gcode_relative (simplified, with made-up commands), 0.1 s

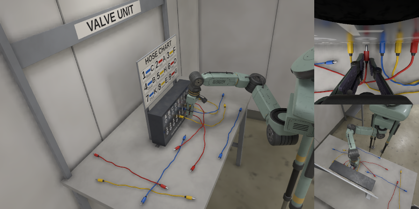R 735 -93 89, 19 0 -98, -2 -100 0, 14. Base. Camera 267 990 934, 46 -70 -54, -87 -48 -11

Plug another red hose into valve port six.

G91 G1 X2.5 Y0.4 Z-0.3 A0.0 B0.0 C0.0 S0.0
